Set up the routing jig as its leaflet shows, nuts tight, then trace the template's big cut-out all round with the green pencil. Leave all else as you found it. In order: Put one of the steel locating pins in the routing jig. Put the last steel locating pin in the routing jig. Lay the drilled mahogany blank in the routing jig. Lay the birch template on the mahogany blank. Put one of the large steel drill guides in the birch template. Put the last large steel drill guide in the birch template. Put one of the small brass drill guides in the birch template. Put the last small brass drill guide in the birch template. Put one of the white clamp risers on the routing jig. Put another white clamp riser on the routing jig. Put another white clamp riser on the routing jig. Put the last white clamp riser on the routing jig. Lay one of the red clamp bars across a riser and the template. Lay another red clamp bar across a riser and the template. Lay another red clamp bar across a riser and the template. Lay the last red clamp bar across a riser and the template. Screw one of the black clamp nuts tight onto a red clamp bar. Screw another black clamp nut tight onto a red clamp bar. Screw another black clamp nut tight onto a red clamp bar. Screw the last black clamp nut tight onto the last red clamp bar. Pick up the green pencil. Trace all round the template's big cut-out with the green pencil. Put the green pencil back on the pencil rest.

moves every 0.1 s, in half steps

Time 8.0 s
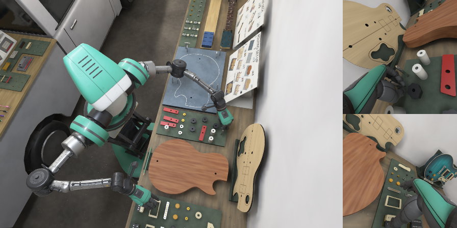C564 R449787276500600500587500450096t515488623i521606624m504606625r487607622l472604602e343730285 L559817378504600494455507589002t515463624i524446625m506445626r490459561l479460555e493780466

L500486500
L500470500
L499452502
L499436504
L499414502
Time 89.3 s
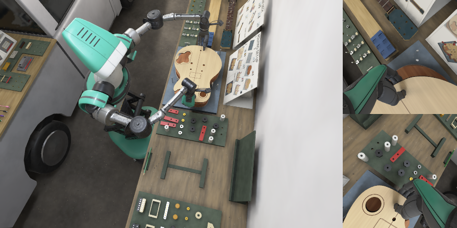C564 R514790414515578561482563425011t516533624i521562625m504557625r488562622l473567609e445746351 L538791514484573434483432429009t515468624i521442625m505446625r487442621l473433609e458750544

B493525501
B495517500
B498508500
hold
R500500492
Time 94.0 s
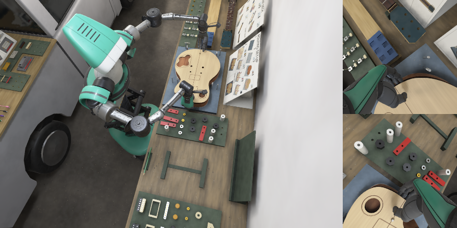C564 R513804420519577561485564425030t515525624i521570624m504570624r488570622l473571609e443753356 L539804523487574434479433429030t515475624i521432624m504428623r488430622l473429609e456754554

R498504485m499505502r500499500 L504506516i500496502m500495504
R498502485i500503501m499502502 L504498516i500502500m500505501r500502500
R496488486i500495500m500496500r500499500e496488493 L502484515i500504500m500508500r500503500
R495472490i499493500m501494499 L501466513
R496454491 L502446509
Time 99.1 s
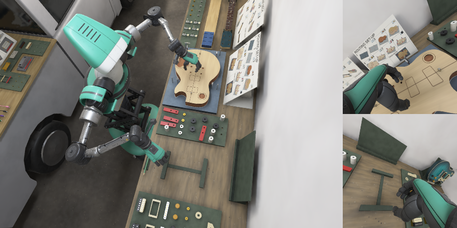C564 R467772322500600501578501438028t515525624i521568625m504569625r488569622l473571609e368750321 L514786464499600501402499519050t515491625i524426626m506425626r490460567l479461559e461748549

L474512397498520499500t500489500m500503500e547496437
L473512399500520500500t500494500i500501500e544498434
L475512399500520500500t500496499i500504499m500504499r500500499e541500431
L475508399498520499500t500499500i500501500m500501500e535498429
L472512401498520499500t500497500i500501500m500501500e532504426
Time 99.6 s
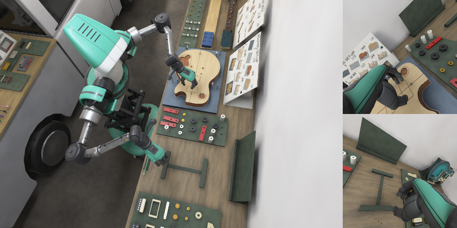C564 R467772322500600501578501438028t515525624i521568625m504569625r488569622l473571609e368750321 L508789439499600501406498535037t515481624i524429625m506430625r490460566l479461559e473747530

L474510401498520499500t500490499i499504500m500503499r500499498l500499499e527500422
L475512399500520500500t500497500i500499500m500499500r500499500l500500501
L476510395498520499500
L474512395498522499500r500500501l500500501
L475510399498522499500i500499500
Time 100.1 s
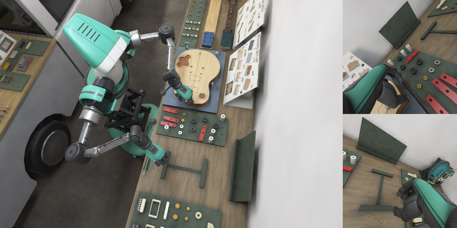C564 R467772322500600501578501438028t515525624i521568625m504569625r488569622l473571609e368750321 L500793408499600501416498555033t515477624i524429625m506429625r490459566l479461560e478749507

L476510402498520499500e501502417
L478514404499518498500e497502418
L480526417499516498500e493512429
L484540439498512499500e492520448
L492548464498508499500
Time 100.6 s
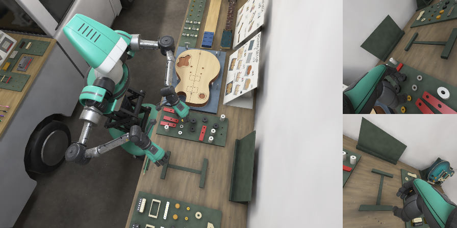C564 R467772322500600501578501438028t515525624i521568625m504569625r488569622l473571609e368750321 L495799384499600502426498567034t515478624i524429625m506429625r490459566l478461560e477751486

L495552482498504499500
L498538493
L501516498
hold
L499500502
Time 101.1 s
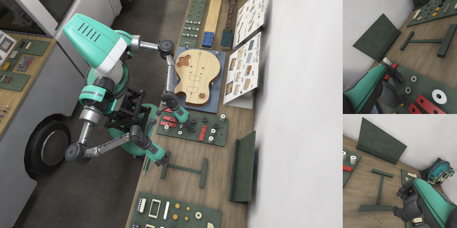C564 R467772322500600501578501438028t515525624i521568625m504569625r488569622l473571609e368750321 L494807381499600501427499569034t515478624i524429625m506429625r490459566l478461560e477755484

hold
L499512502
L502532501
L502542501
L501540502
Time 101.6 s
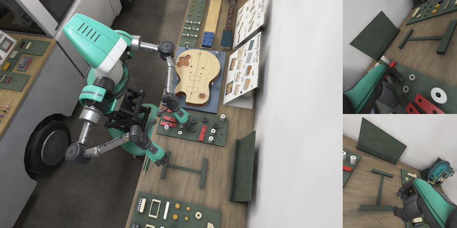C564 R467772322500600501578501438028t515525624i521568625m504569625r488569622l473571609e368750321 L494812382499600501427499569034t515478624i524429625m506429625r490459566l478461560e477758484

L501534502
L501528502e499506502
L499518502
hold
hold
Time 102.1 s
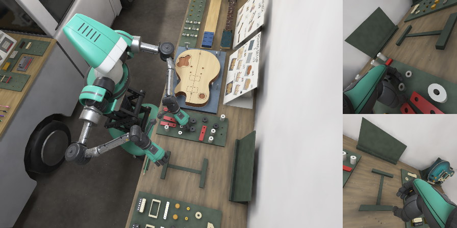C564 R467772322500600501578501438028t515525624i521568625m504569625r488569622l473571609e368750321 L494819382499600501427499569034t515477624i524429625m506429625r490459566l478461560e477760484

Lt500499500
Lt500495500i500505500m500505500
L502500501
Lt500495500i500505500m500505500
L500500500t500495500i500505500m500505500
Lt500496500i500505500m500505500
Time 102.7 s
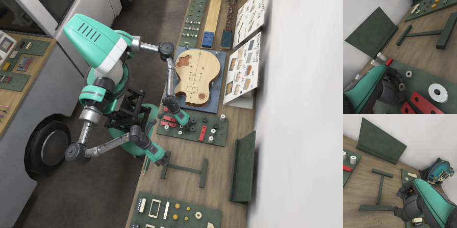C564 R467772322500600501578501438028t515525624i521568625m504569625r488569622l473571609e368750321 L495819382499600501427499569020t515471624i524435625m506435625r490459566l478461560e477761484

Lt500496500i500505500m500505500
Lt500496500i500505500m500505500
Lt500501500i500500499m500505500
Li500499500m500503500
Lt500494498i499503499m500501499l500500499
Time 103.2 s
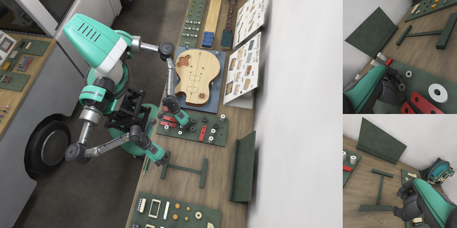C564 R467772322500600501578501438028t515525624i521568625m504569625r488569622l473571609e368750321 L495819382499600501427499569017t515471625i524437625m506441626r490459566l478461560e477761484

Lt501488497i499506499m500502498r500500497l501500497
Lt500492498i500505499
Li500505499m500503499r500500497
Lt501493499m500504499r500500497l500500498
L500498500l500500498
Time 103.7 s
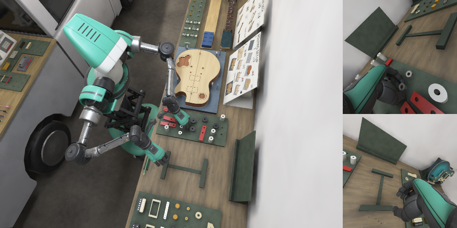C564 R467772322500600501578501438028t515525624i521568625m504569625r488569622l473571609e368750321 L495819382499600501427499569015t514469625i524438626m506441625r490460562l479461556e477761484

L500484500r500500497l500500498
L498466499m500503499r500500497l500499498
L498440501
L499416504
L502406515r499499499l500499498e506454516
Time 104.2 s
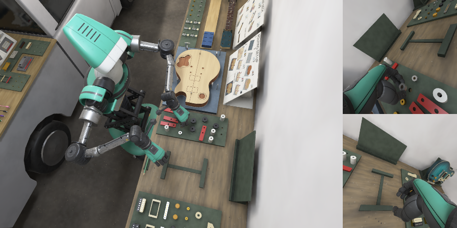C564 R467772322500600501578501438028t515525624i521568625m504569625r488569622l473571609e368750321 L494805383499600501427499569014t515469625i524438626m506441625r490460559l479460554e477756485

L508410531e506454529
L513436562t502492497i499505498e508470559
L518466588t502491497i498506498r500499499e508486588
L518488603t502490497m500503498r500499498e503498597
L518496605i498507498l500499499e496502601
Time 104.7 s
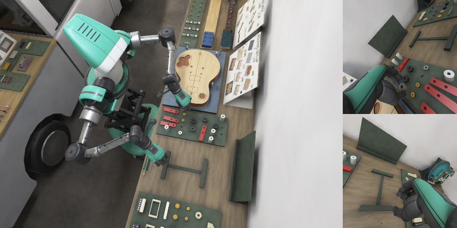C564 R467772322500600501579501438028t515525624i521568625m504569625r488569622l473571609e368750321 L498793403500600500427500569014t515469624i524438626m507441625r490458557l478459552e479749503

L520500606i499507498r500499499
L520502604r500499499
L522502604
L522504606
L522502606e459500592
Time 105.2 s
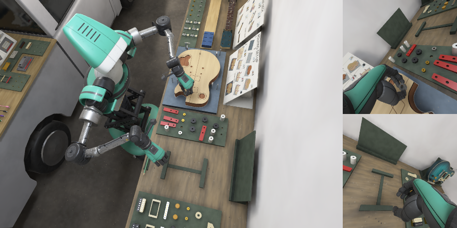C564 R467772322500600501579501438028t515525624i521568625m504569625r488569622l473571609e368750321 L503793429500600500427500569014t515469624i524438626m507441625r490457556l478458551e473751530

L520498604
L522498604
L522500604
L524502605
L522502604
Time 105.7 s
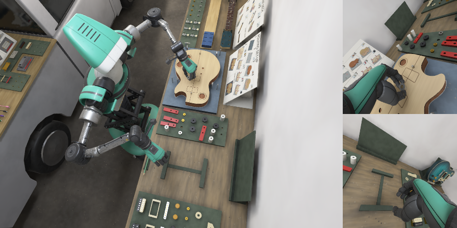C564 R467772322500600501579501438028t515525624i521568625m504569625r488569622l473571609e368750321 L510793461500600500427499569014t515469624i524438626m507441625r490457556l478458551e458752552

L521500602
L519500601
L520502597501500502500
L518506590505500506500
L514514567513500512500
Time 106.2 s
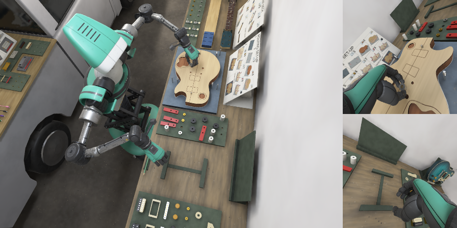C564 R467772322500600501579501438028t515525624i521568625m504569625r488569622l473571609e368750321 L515794487497600503427496569014t515469624i524438626m507441625r490457556l478458551e443753564

L511522541518500518500
L508524515521500521500e536494477
L504524501521500521500
L503522497515500515500m499502500
L503522497509500507500
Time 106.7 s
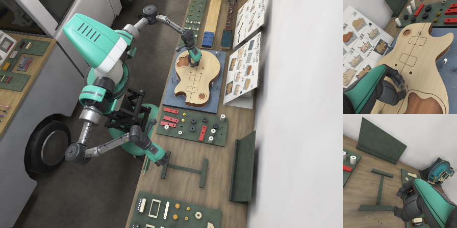C564 R467772322500600501578501438028t515525624i521568625m504569625r488569622l473571609e368750321 L516801491480596518430473566014t515469624i524438626m506441625r490457556l478458551e450752559

L501514498
hold
hold
hold
L499502502498500499500
L501506504
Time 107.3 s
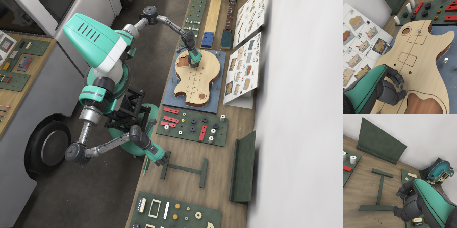C564 R467772322500600501578501438028t515525624i521568625m504569625r488569622l473571609e368750321 L516802491481596519430473566014t515468624i524438626m506441625r490457556l478458551e450753559

L501510502
L502508501
L503504497
L503504497t500490497i499508497
L503504497
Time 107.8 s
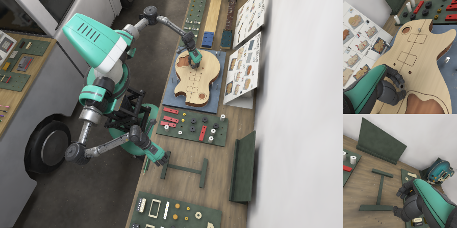C564 R467772322500600501578501438028t515525624i521568625m504569625r488569622l473571609e368750321 L516804490481596518430473566014t515468624i524438626m506441625r490457556l478458551e451753558

L505502497496500499500
L502500501490500491500
L496500505482500482500
L492500506479500477500i499504499m500502498
L491500508479500477500
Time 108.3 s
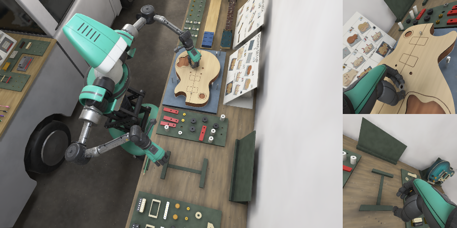C564 R467772322500600501579501438028t515525624i521568625m504569625r488569622l473571609e368750321 L517805490492599508428488569013t513468624i524439625m506442625r490457556l478458551e444754563

L492502506485500485500t503490498
L494502505491500493500i498507498
hold
hold
L500500500500500500500
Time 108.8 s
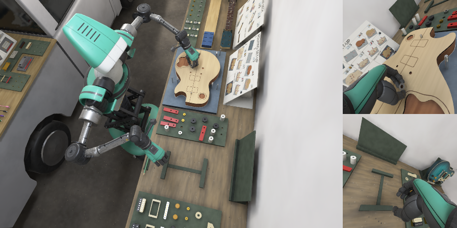C564 R467772322500600501578501438028t515525624i521568625m504569625r488569622l473571609e368750321 L516805491499600500428499569013t514468624i524438625m506442624r490457556l478458551e438754566

hold
Lt501492498i499506499m500501500
Lt500497500i500502500
Lt500501500i500499500m500499500
Lt500501500m500499500
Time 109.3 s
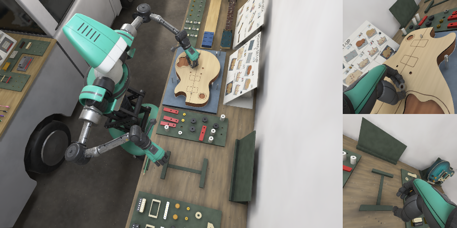C564 R467772322500600501579501438028t515525624i521568625m504569625r488569622l473571609e368750321 L516805491499600500428499569016t514469625i524437626m506441624r490457556l478458551e438754566

Lt500502500i500498500m500498500
Lt500502500i500497500m500497500
Lt501506500i500494500m500493500r500501501l500501501
Lt501508499i500490499m500490500r500500503l500500503
Lt501506500i500493500m500492501r500501504l500501504
Li500497500r500500505l501502506
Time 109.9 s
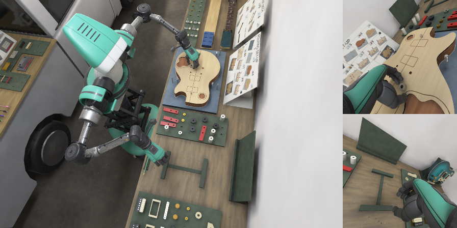C564 R467772322500600501578501438028t515525624i521568625m504569625r488569622l473571609e368750321 L516805491499600500428499569034t515477624i524427625m506430625r490458559l478459554e438754566

Li500501500m501498500r500502506
Lm501499500r500500504l500501502
L498496499r500500502l500500502
L496472491r500500502
L493448475500502500500
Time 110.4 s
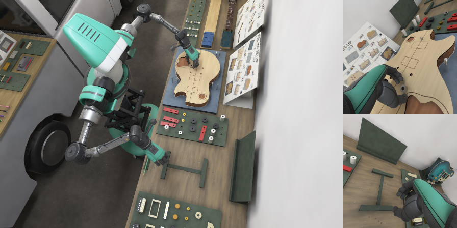C564 R467772322500600501578501438028t515525624i521568625m504569625r488569622l473571609e368750321 L515801490499600500428499569034t515478625i524429625m507429625r490459565l478460559e438753566

L489452445500504500500l501501501
L484470416500504500500r500501501
L483488399500506500500e559496463
L482496395500506500500
L481498399500506500500
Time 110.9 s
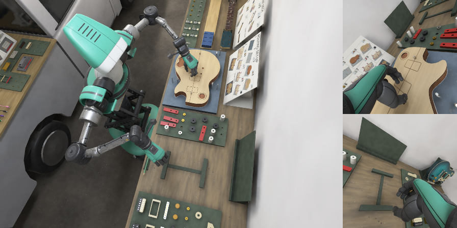C564 R467772322500600501578501438028t515525624i521568625m504569625r488569622l473571609e368751321 L511795465499600501431499573034t515478625i524429625m507429625r490460566l479461560e451753558

L479496400500506500500
L479496400501506498500
L479498398499506498500e554496434
L477500400498508499500e548494433
L476500402500508500500e546496428
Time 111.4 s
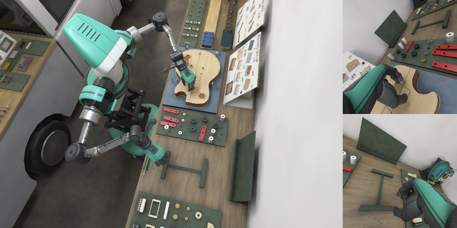C564 R467772322500600501579501438028t515525624i521568625m504569625r488569622l473571609e368750321 L506795440499600501436499577034t515478625i524429625m507429625r490460566l479461560e467752541

L478502402500506500500e544498421
L481502399498506499500e539500415
L480500396498506499500e533500414
L479498398499506498500e526498410
L477498398501506498500e519496406
